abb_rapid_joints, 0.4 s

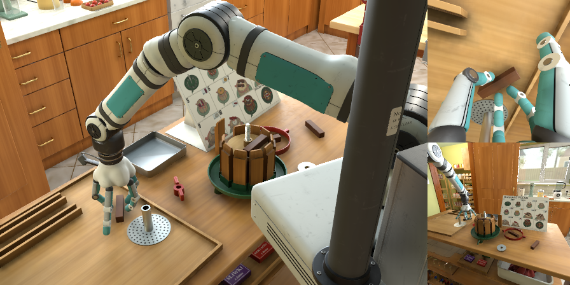R joints -36 68 69 0 43 140, 584 384 33, 0 0 -100, -24 -97 0, 34, tips 0 -27 147, 97 -32 141, 14 19 146, -14 19 146, -102 -33 138. Torso joints 830. Base. Camera -372 504 847, 77 -32 -56, -40 -92 -3
MoveAbsJ [-36.2,67.8,68.9,0.2,43.2,139.8], vmax, fine, tool0;
g_MoveTo 33.6;
Set_thumb [0.0,-26.6,147.1];
Set_index [97.1,-31.6,140.5];
Set_middle [13.9,19.2,146.3];
Set_ring [-14.2,19.4,146.4];
Set_little [-102.4,-33.4,138.2];
Set_torso [830.0];
Set_base [0.0,0.0,0.0];

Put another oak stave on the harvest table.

MoveAbsJ [-34.9,56.3,80.3,0.1,43.4,129.1], vmax, fine, tool0;
g_MoveTo 27.9;
Set_thumb [0.0,-20.9,146.0];
Set_index [112.7,-37.0,128.6];
Set_middle [12.7,17.4,146.4];
Set_ring [-12.3,16.8,146.5];
Set_little [-113.0,-36.9,128.9];
